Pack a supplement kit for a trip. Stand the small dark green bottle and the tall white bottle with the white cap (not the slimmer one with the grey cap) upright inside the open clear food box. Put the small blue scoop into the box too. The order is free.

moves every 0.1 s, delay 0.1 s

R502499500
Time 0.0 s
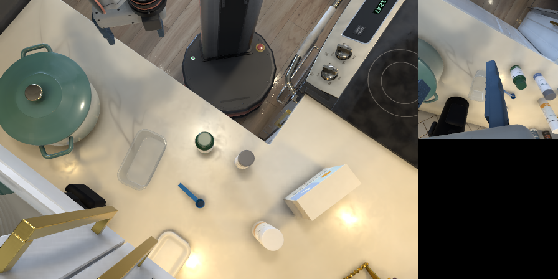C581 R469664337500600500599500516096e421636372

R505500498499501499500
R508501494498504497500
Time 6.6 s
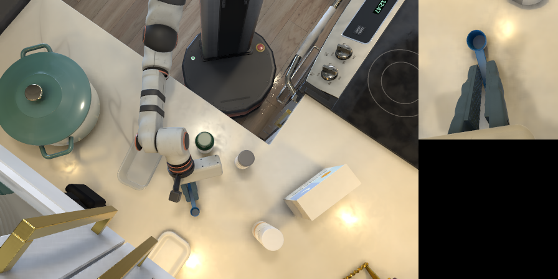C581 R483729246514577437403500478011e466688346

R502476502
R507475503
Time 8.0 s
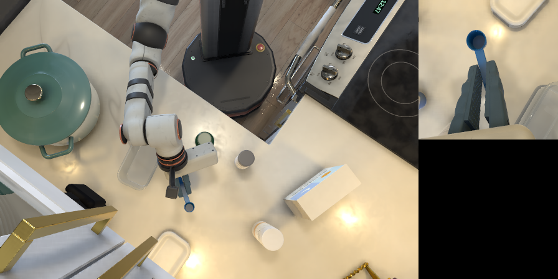C581 R478707250510580441408485464011e461684345

R475495519507482520500
R475496520507482520500
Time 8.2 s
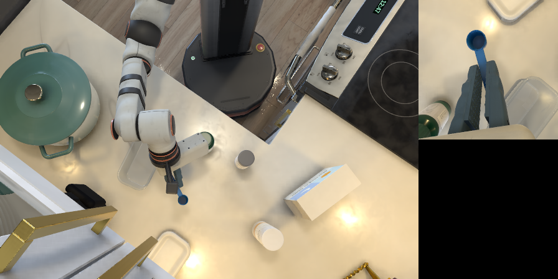C581 R473705254505584446417474451011e457682345

R475497520508482519500
R474497521509482518500
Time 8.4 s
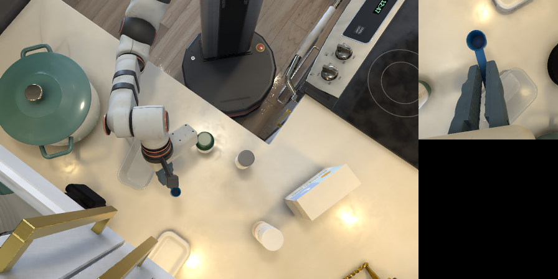C581 R467704259500587451430465438011e454681346

R474497521510482518500
R474497521511481518500
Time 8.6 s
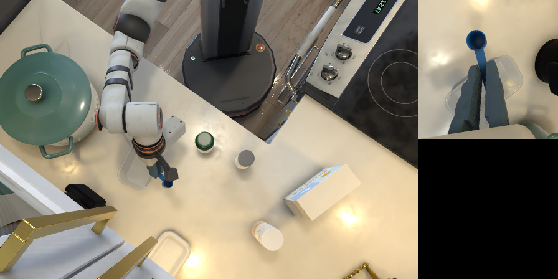C581 R461704263495590456444461427011e451679347

R474497520511482517500
R476497519511483515500
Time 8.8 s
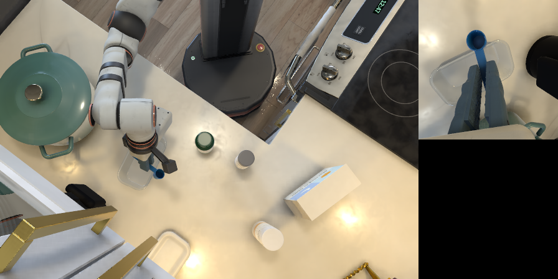C581 R455703267489592463461461416011e449678348

R482497516509487511500
R488497511506492508500
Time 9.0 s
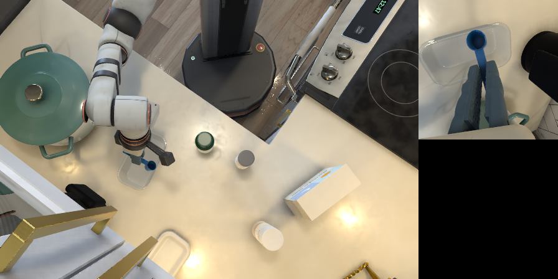C581 R450702271484593468476465410011e446676349

R494498506503496504500
R499499502
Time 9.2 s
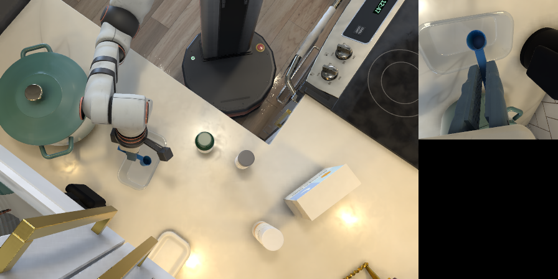C581 R448702273481594470482467407011e445676349

hold
R501500501500500501500
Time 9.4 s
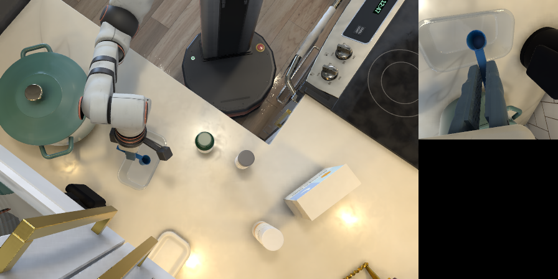C581 R447702273481594471482467407011e445675349

hold
R501499501500500500500
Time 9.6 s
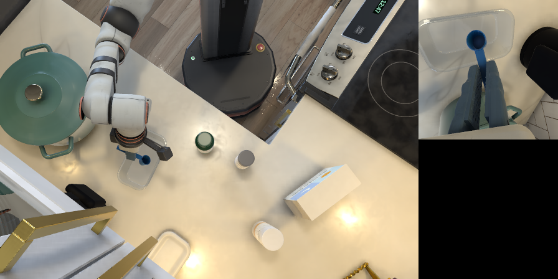C581 R447702273480594471483467407011e445675349

R501500500
R502508500
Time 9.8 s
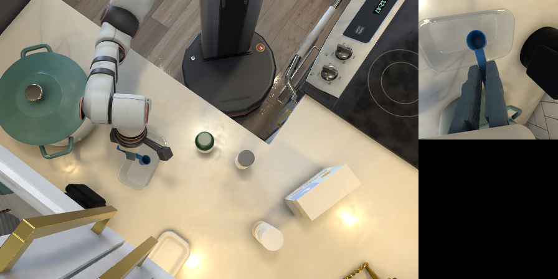C581 R447702273480594471482468407011e445675349

R503517500
R502525501
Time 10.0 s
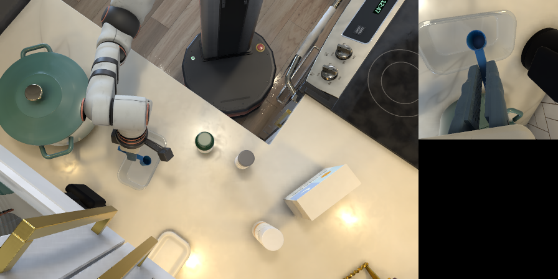C581 R448706273480594471482468407011e446677350

R501530501
R501528501
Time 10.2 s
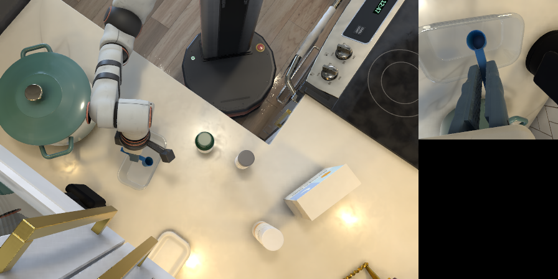C581 R448711273480594471482468407011e446678351

R501523502
R501517502
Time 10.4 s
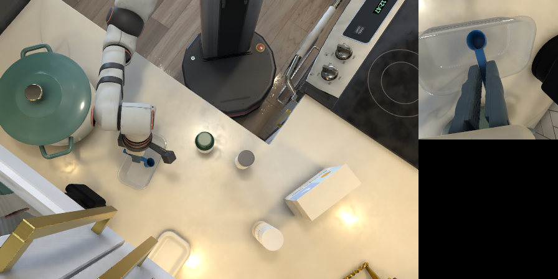C581 R448717273480594471482468407011e447680352

R501511502500500500517
R501505501
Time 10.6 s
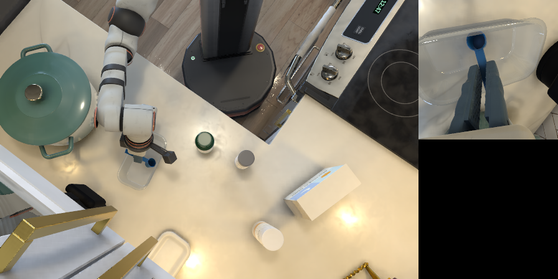C581 R448721273480594471483467407011e447682354

hold
hold
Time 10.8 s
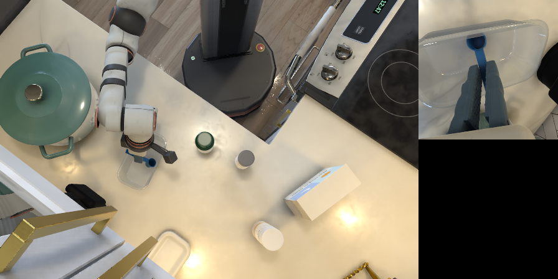C581 R448722273480594471483467407018e448682354

hold
hold
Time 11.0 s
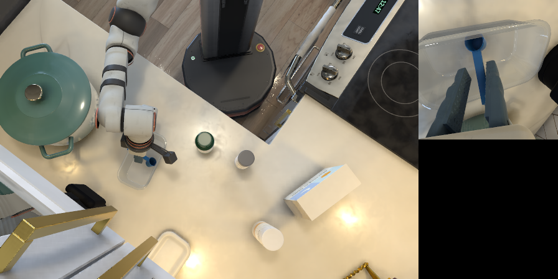C581 R448722273480594471482468407028e448682354

hold
hold
hold
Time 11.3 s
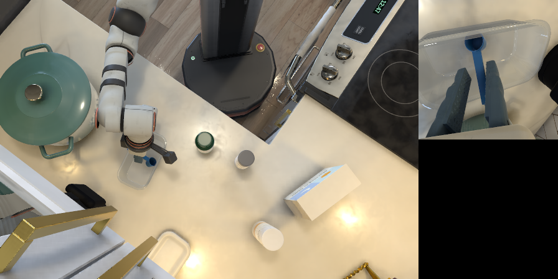C581 R448722273480594471482468407028e448682354

R501492501
R503483501
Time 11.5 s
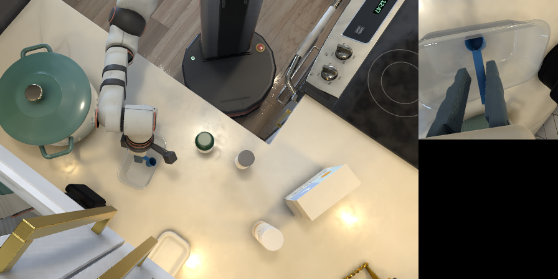C581 R448722273480594471482468407028e448682354

R506474502500501499500
R510468503499502496508
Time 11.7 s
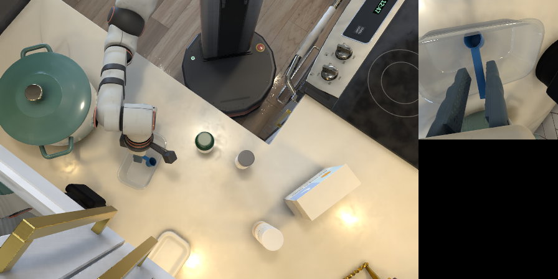C581 R448718273480594471482467407028e447681353

R518473503497505492500
R525483503496508488521
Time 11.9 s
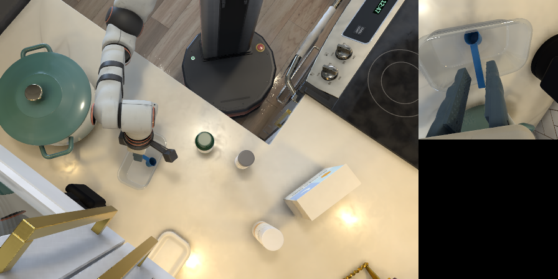C581 R450711273482594471480467408029e446679352

R528489503497508485500
R528491502497508485515
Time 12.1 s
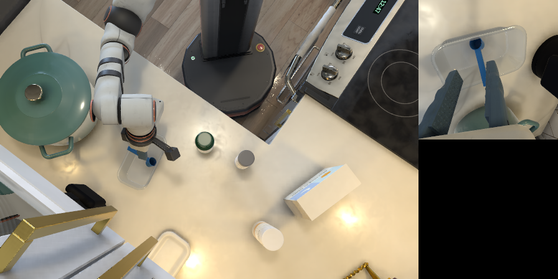C581 R455707274489594469472467410050e446679351

R528492502498509485500
R529492502498509484500
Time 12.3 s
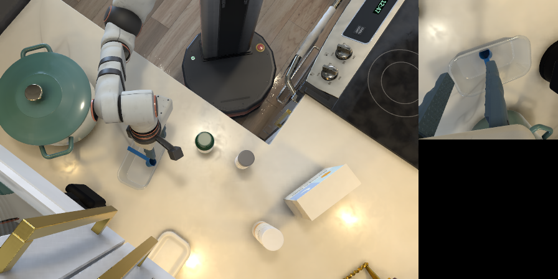C581 R461705274497594467462468413064e446679351

R528491502499508484500
R528491503500508484500
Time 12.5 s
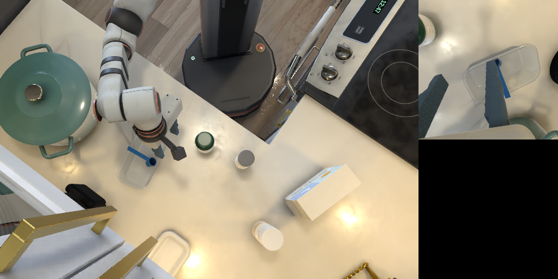C581 R467704274506594465453472417065e447679351

R528491503500508484500
R527491503501508485505
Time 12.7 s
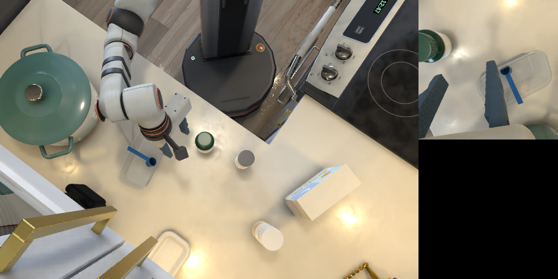C581 R475701275517592465442480421065e448680351

R527492503502508485500
R525492503502507486500
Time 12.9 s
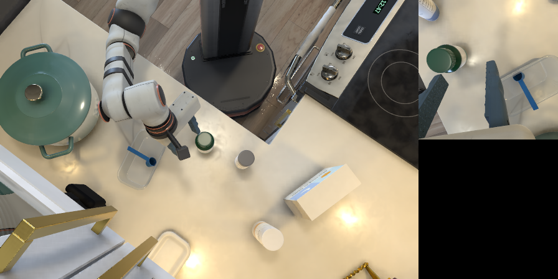C581 R479700275523591464437486424065e448680351

R519494502502505489496
R513496501501503493500
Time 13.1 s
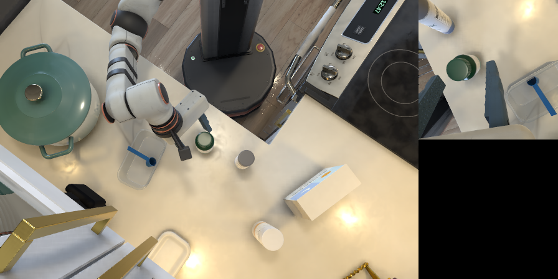C581 R485698276532588464431496428070e450681350

R507498501
R502499501500500499500
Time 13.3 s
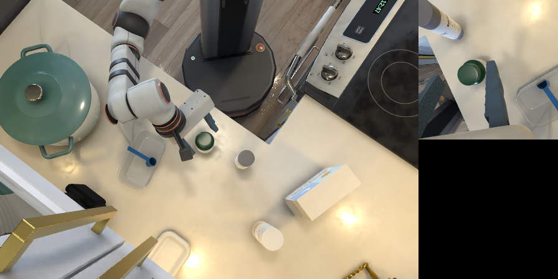C581 R487697276535587464429499429069e450681350

hold
hold
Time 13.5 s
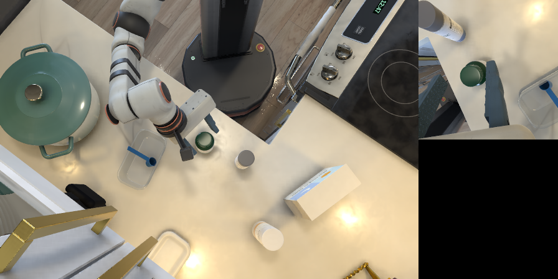C581 R488697276535587464429500429066e450681350

hold
hold
R505507504
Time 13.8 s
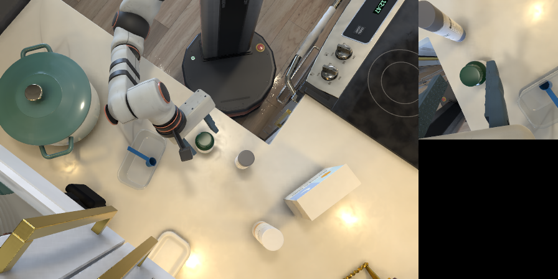C581 R487697276535587465429500429066e450681350

R509515507
R509521507
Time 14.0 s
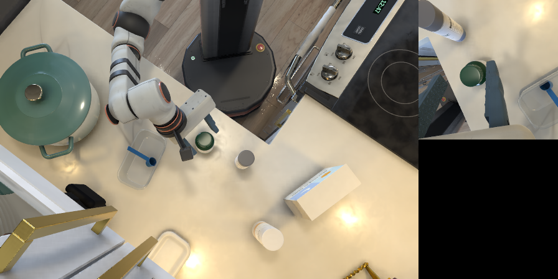C581 R488698276535587465429500429066e450682351

R508523506
R505520504
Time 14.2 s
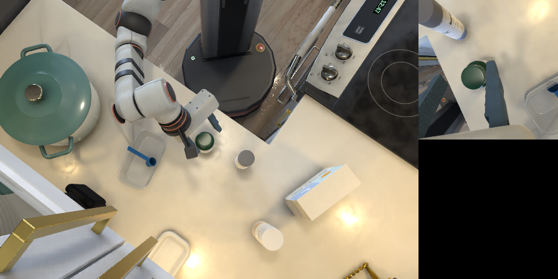C581 R490703278535587464429500429066e451685353

R502514502500500500478
R503507503
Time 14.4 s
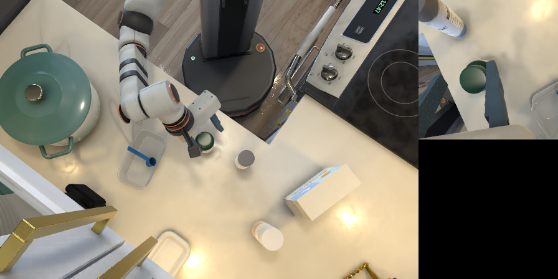C581 R491708278535587464429500429066e452687355

R504502504
R503500503
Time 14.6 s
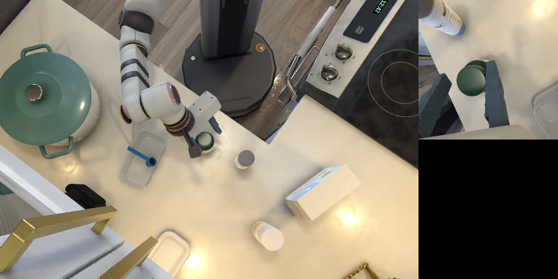C581 R491710279535587464429500429048e452687356

R502499502
R501499501500500500460
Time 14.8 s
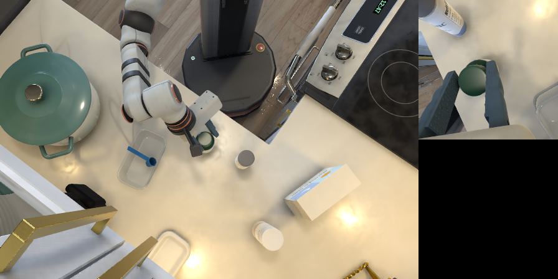C581 R492710279535587464429500429044e452688356

R501499501500500500460
R501499501500500500490
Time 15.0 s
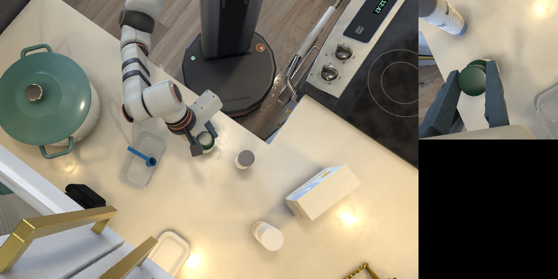C581 R492710280535587464429500429038e452688356

R501499501500500500490
R501499500500500500490
R499494499
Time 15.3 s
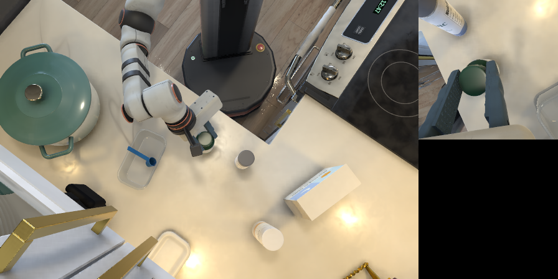C581 R492710280535587465429500429037e452688356

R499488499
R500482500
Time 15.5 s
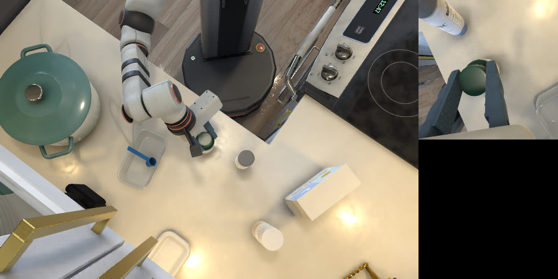C581 R492709279535587465429500429037e452687356

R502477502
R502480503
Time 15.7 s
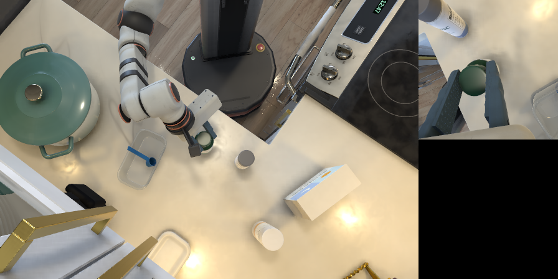C581 R491705279535587465429500429038e451686354

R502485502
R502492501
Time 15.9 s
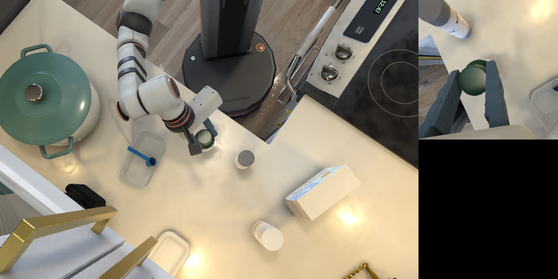C581 R492701279535587465429500429038e451684353

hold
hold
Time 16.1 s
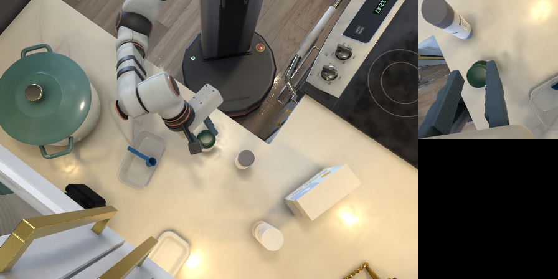C581 R492699279535587465429500429039e451684352

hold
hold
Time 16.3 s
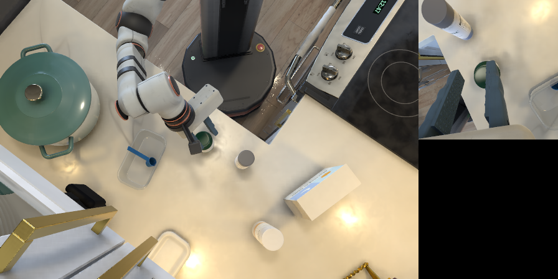C581 R492699279535587465429500429038e451684352

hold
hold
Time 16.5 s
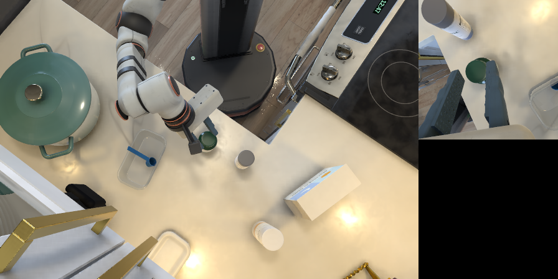C581 R492699279535587465429500429038e451684352

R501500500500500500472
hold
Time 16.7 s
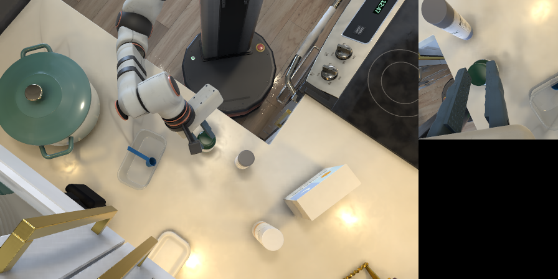C581 R492699279535587465429500429028e451684352

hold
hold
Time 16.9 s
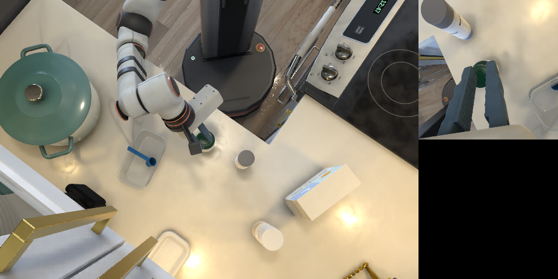C581 R492699279535587465429500429007e451684352

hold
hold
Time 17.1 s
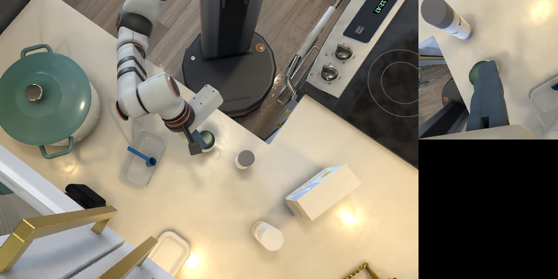C581 R492699279535587465429500429000e451684352

R501499501500500500540
R501499501500500500540
R501499501500500501540
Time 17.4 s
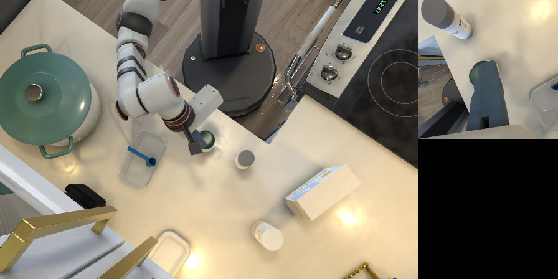C581 R492699279536587465429500429011e451684352

R501500501499500501540
R501500501499500500529
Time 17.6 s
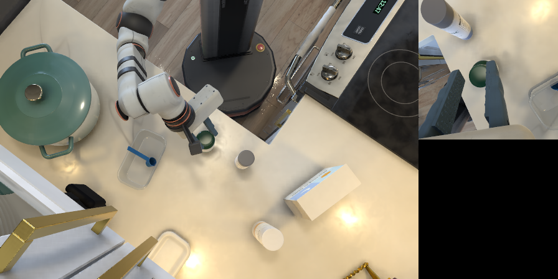C581 R492699279535587465429500429050e452684352

hold
R501499501
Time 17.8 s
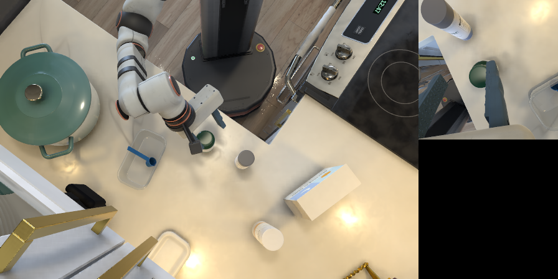C581 R492699279535586464429499429067e451684352

hold
R501503501
R499510500
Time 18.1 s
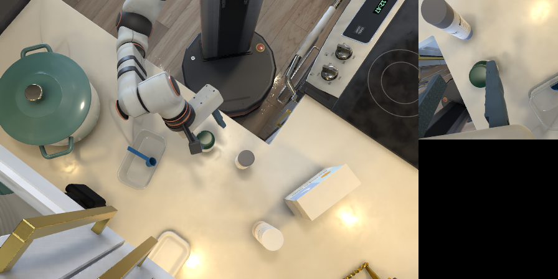C581 R492699279535586464429500429067e451684352

R498516500
R499519501
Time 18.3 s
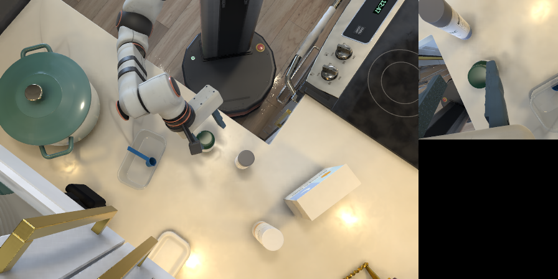C581 R492702279535586464429499429067e451685354

R500518502
R501514501
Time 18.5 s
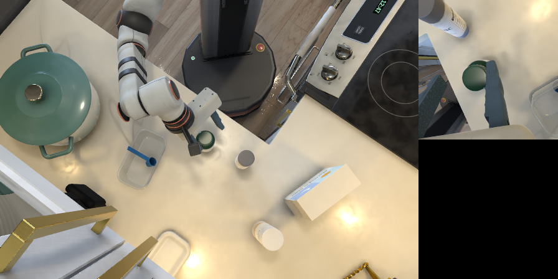C581 R491705279535586464429500429067e451686355

R503509502500500500477
R504504504
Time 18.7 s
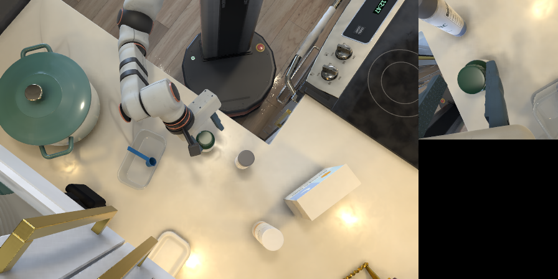C581 R491709279535587464429499429067e451687356

R504500504
hold
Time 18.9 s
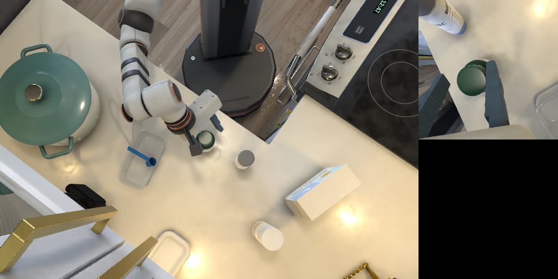C581 R492710280535587464429500429052e451688357

hold
R501499501500500500460
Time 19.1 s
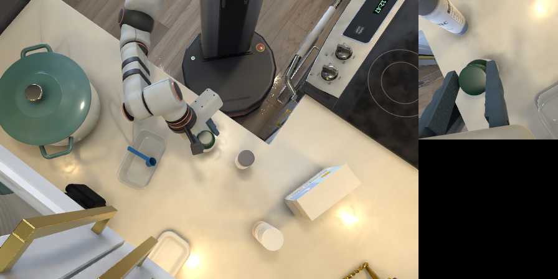C581 R492710280535587464429499429044e452688357

R501499501500500500460
R501500501500500500490
